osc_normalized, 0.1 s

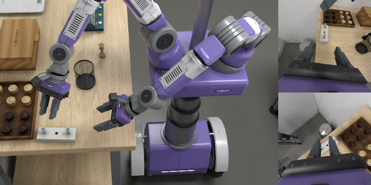R 304 -567 176, 51 -29 -81, -49 -87 0, 28. L 311 -393 140, -8 -78 -62, -99 13 -3, 70. Camera 1017 -335 1251, -59 6 -81, 6 100 3

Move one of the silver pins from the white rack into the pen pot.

[-0.030, -0.046, -0.127, 0.027, 0.042, -0.040, 0.40, -0.008, -0.121, -0.090, 0.028, 0.015, 0.030, -0.49]
